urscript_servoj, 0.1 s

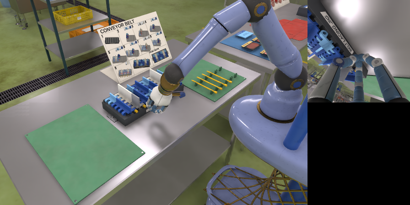R joints -46 33 8 106 -46 34 -31, 443 359 53, 43 0 -91, -45 87 -21, 0, tips 0 -6 146, 5 3 147, -5 3 147. Torso joints 530. Base. Camera -133 914 725, 56 -54 -62, -69 -72 0
servoj([-0.8111, 0.5693, 0.1314, 1.8501, -0.7988, 0.5974, -0.5325])
rq_move(255)
set_thumb([0.000, -0.006, 0.146])
set_index([0.005, 0.003, 0.147])
set_middle([-0.005, 0.003, 0.147])
set_torso([0.530])
set_base([0.000, 0.000, 0.0000])

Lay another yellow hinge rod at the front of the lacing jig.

servoj([-0.7509, 0.4769, 0.1601, 1.9652, -0.7351, 0.5815, -0.5597])
rq_move(201)
set_thumb([0.000, 0.015, 0.132])
set_index([-0.023, -0.013, 0.122])
set_middle([0.023, -0.013, 0.123])
set_base([0.000, 0.000, 0.0002])
